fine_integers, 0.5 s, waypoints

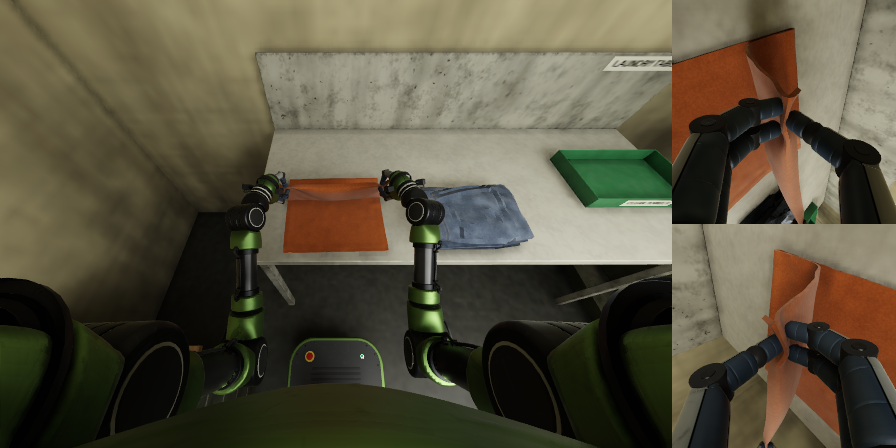R 641 -166 179, 66 23 -71, -67 -24 -70, 0, tips 0 -8 143, 12 9 145, -12 9 145. L 630 179 179, 68 -18 -71, 69 -18 70, 1, tips 0 10 143, 12 -8 144, -12 -9 144. Base. Head 0 57. Camera 103 0 772, 54 0 -84, 0 -100 0
64096,-16587,17895,-19968,14162,-5803,19,0,-850,14320,1151,890,14506,-1151,867,14463,63004,17911,17901,19428,14960,6124,96,0,958,14310,1151,-817,14418,-1152,-878,14436,0,0,0,-8,10011

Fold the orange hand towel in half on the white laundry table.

68207,-16541,23662,-19797,14039,-5925,0,0,485,13667,1152,-137,14093,-1152,-160,14036,67247,18095,23661,19288,14871,6175,27,0,-383,13665,1152,82,14042,-1152,39,14055,0,0,0,20,10009
